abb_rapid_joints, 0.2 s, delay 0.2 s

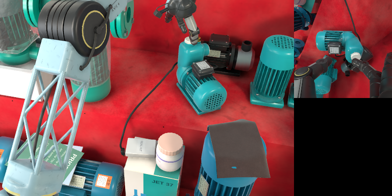R joints 4 40 -17 57 0 70 -49, 903 -233 299, 18 -24 -95, 83 56 2, 55, tips 0 -43 176, 30 120 161, 0 35 177, -30 120 161. Torso joints 249. Camera -143 -318 906, 73 17 -67, 23 -97 0
MoveAbsJ [3.6,39.7,-16.6,57.3,-0.3,70.2,-48.8], vmax, fine, tool0;
g_MoveTo 54.9;
Set_thumb [0.0,-43.0,175.8];
Set_index [30.3,119.9,161.2];
Set_middle [0.0,35.1,177.3];
Set_ring [-30.3,119.9,161.2];
Set_torso [248.5];

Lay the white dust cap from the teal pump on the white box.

MoveAbsJ [5.8,49.6,-13.3,39.7,-1.3,77.2,-46.4], vmax, fine, tool0;
g_MoveTo 58.4;
Set_thumb [0.0,-42.8,176.0];
Set_index [30.3,122.9,158.2];
Set_middle [0.0,39.7,178.4];
Set_ring [-30.3,122.9,158.2];
